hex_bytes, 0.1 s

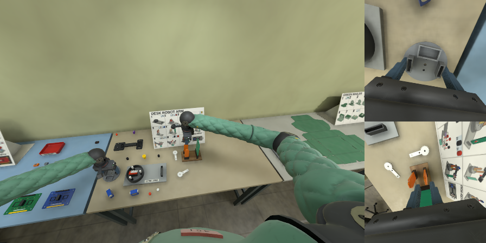R 30 678 516, 0 100 0, -10 0 99, 24. L -481 822 361, 0 100 0, -100 0 -9, 84. Base. Camera 842, 0 69 72, 100 0 0

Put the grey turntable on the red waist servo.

800800800800800800C918028007D3800800800535800800800
